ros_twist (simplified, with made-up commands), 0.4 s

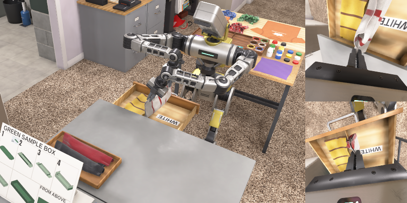R 257 -168 918, -3 -9 -100, 10 99 -9, 4. L 444 -206 916, 3 -41 -91, 9 91 -41, 4. Base. Camera 1743 387 1952, -74 -33 -59, -44 90 5

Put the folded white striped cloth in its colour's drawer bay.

right_twist: {linear: {x: 0.001, y: -0.014, z: -0.038}, angular: {x: 0.00, y: 0.00, z: 0.00}}
right_gripper: {position: 0.005}
left_twist: {linear: {x: -0.005, y: -0.015, z: -0.062}, angular: {x: -0.02, y: 0.00, z: -0.02}}
left_gripper: {position: 0.000}
cmd_vel: {linear: {x: 0.000, y: 0.000}, angular: {z: 0.000}}
